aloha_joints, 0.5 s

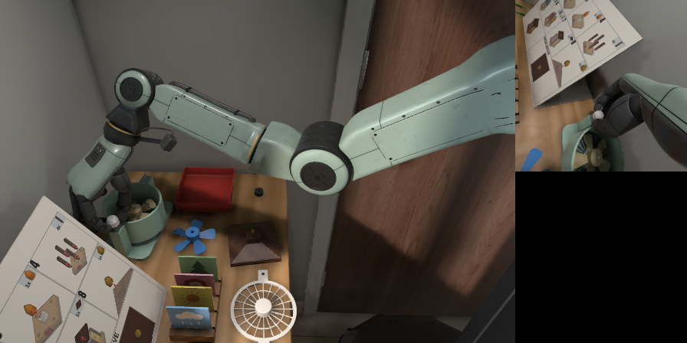R joints 17 44 64 31 -88 -56, 775 -87 869, 1 0 -100, 73 69 0, 15, tips 20 39 148, 31 74 150, 9 72 150, -13 50 73. Torso joints 581. Base. Camera 468 411 1426, 3 -76 -65, -100 -4 0
[0.290, 0.764, 1.124, 0.548, -1.529, -0.971, 0.13, 0.020, 0.039, 0.148, 0.031, 0.074, 0.150, 0.009, 0.072, 0.150, -0.013, 0.050, 0.073, 0.581, 0.000, 0.000, 0.000]

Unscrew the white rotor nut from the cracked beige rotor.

[0.289, 0.758, 1.124, 0.547, -1.523, -0.974, 0.00, 0.020, 0.043, 0.147, 0.031, 0.072, 0.149, 0.009, 0.070, 0.150, -0.013, 0.050, 0.072, 0.581, 0.000, 0.000, 0.000]
